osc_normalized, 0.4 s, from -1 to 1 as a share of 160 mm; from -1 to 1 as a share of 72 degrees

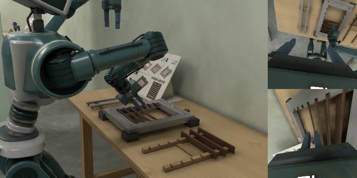R 458 -6 893, 68 0 -74, -74 0 -68, 14. L 404 189 1242, 0 0 -100, 0 -100 0, 110. Base. Camera -176 -1083 1344, 46 84 -29, 88 -48 1

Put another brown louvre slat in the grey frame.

[0.091, -0.401, 0.142, 0.002, 0.169, -0.001, 0.66, 0.000, 0.000, 0.000, 0.000, 0.000, 0.000, -1.00, 0.000, 0.000, 0.000]
